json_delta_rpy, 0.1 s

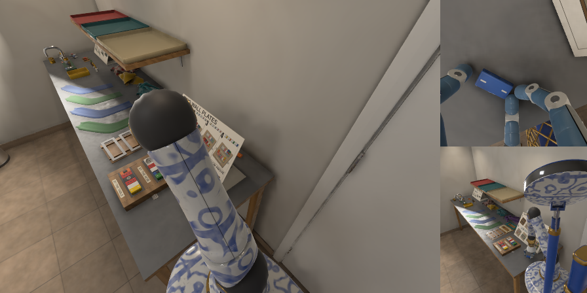R 344 -59 14, 1 0 -100, -88 -47 -1, 40, tips 0 -66 147, 8 6 146, -8 2 146. Base. Head -39 45. Camera 3 100 743, 55 -44 -70, -63 -78 0

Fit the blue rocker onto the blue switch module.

{"arm": {"grip": 0.26}}
